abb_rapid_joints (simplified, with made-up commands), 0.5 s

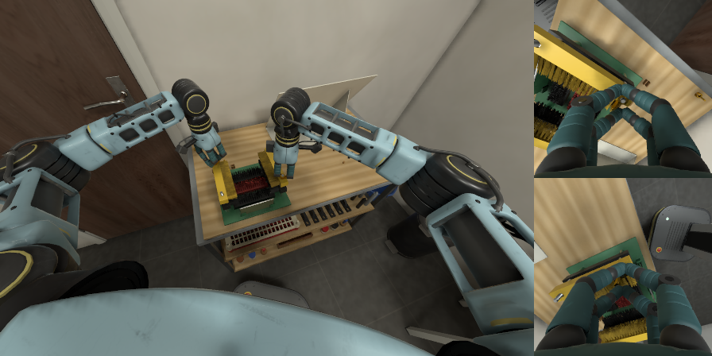R joints 78 8 -79 80 -103 97 64, 465 33 169, 0 0 -100, -99 -11 0, 0, tips 19 -2 129, 19 8 128, -19 4 131, -19 -6 130. L joints 66 57 -66 101 78 -96 -74, 478 272 159, 0 0 -100, 43 90 0, 0, tips 19 3 131, 19 -6 131, -19 -5 129, -19 4 130. Torso joints 681. Base. Head 11 54. Camera 121 16 612, 57 11 -81, 20 -98 0
T_ROB_R: MoveAbsJ [78.0,7.5,-79.0,80.5,-103.5,97.1,64.4], v10, fine, tool0;
T_ROB_R: g_MoveTo 0.0;
T_ROB_R: Set_thumb [19.0,-1.6,129.4];
T_ROB_R: Set_index [18.6,7.9,128.2];
T_ROB_R: Set_middle [-18.6,3.9,130.5];
T_ROB_R: Set_ring [-18.6,-5.6,130.4];
T_ROB_L: MoveAbsJ [66.5,56.6,-66.0,101.5,78.2,-96.2,-73.8], v10, fine, tool0;
T_ROB_L: g_MoveTo 0.0;
T_ROB_L: Set_thumb [19.0,3.5,130.7];
T_ROB_L: Set_index [18.6,-6.2,131.3];
T_ROB_L: Set_middle [-18.6,-5.5,129.4];
T_ROB_L: Set_ring [-18.6,4.3,129.7];
Set_torso [681.2];
Set_base [0.0,0.0,0.0];
Set_head [11.4,54.4];

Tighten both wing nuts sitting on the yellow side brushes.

T_ROB_R: MoveAbsJ [72.7,6.5,-73.5,79.7,-109.7,100.5,136.9], v50, fine, tool0;
T_ROB_R: Set_thumb [18.9,15.7,118.7];
T_ROB_R: Set_index [18.6,-17.9,112.8];
T_ROB_R: Set_middle [-18.6,-25.2,110.1];
T_ROB_R: Set_ring [-18.6,22.4,111.0];
T_ROB_L: MoveAbsJ [69.7,56.9,-69.8,100.9,80.1,-94.9,-147.5], v40, fine, tool0;
T_ROB_L: Set_thumb [19.0,-16.7,118.6];
T_ROB_L: Set_index [18.6,24.9,110.6];
T_ROB_L: Set_middle [-18.6,20.3,112.3];
T_ROB_L: Set_ring [-18.6,-21.5,112.3];
Set_torso [679.7];
Set_head [11.3,54.4];
